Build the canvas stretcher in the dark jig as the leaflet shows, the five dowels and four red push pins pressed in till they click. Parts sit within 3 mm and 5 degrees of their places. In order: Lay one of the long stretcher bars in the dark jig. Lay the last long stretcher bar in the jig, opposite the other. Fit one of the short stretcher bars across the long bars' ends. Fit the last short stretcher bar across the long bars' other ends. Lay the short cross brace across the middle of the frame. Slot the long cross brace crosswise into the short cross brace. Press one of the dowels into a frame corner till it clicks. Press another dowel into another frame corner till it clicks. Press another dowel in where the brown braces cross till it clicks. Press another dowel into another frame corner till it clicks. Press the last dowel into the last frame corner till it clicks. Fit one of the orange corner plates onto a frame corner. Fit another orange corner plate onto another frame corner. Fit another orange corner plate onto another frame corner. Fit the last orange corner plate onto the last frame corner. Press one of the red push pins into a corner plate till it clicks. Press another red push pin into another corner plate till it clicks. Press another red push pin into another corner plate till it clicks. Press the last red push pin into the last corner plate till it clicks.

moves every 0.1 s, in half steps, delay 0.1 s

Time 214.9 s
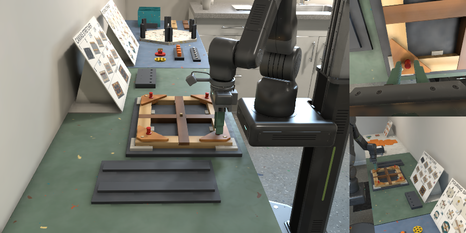C525 R534625493501600500498500600027e573490528

R499484503
R501456504
R502426506
R500404507
R499392513500500500540
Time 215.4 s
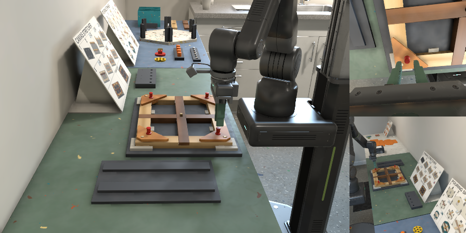C525 R534614494501600500498500600026e580486540

R499390523500500500540
R497396534500500500540
R494404548502500499540
R489422568502500499540
R482450590500500500540
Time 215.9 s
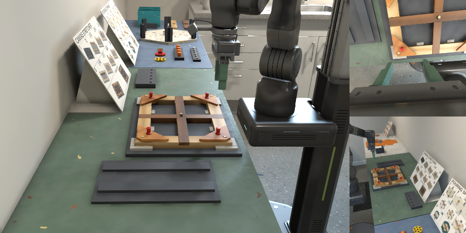C525 R533589501501600500498500600066e590483557

R482474600500500500536
R486490600
R490498584
R493500563
R496500539
